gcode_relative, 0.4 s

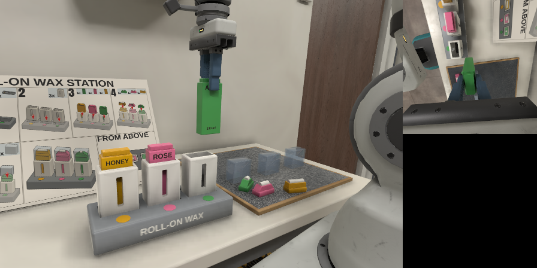R 430 -41 257, 1 0 -100, 99 -15 1, 23. Camera 27 303 261, 76 -61 -21, -62 -78 3

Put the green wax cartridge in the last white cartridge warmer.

G91 G1 X-34.3 Y42.8 Z-8.5 A-0.1 B0.2 C-0.3 S0.0
